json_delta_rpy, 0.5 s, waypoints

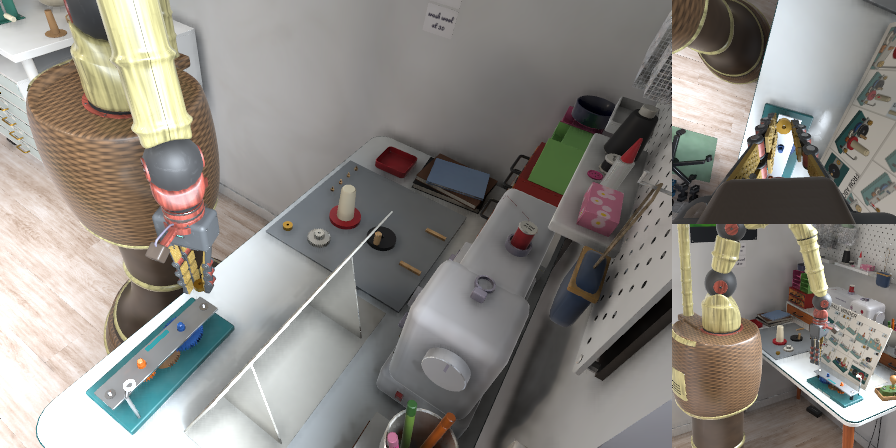R 401 -221 864, 0 -1 -100, 97 26 0, 22. Base. Camera 821 -559 1542, -29 64 -71, 87 49 8

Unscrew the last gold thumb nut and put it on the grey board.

{"arm": {"position": {"x": 1.6, "y": 202.4, "z": -17.8}, "rotation": {"roll": 0.9, "pitch": 0.0, "yaw": -10.5}, "grip": 0.13}}
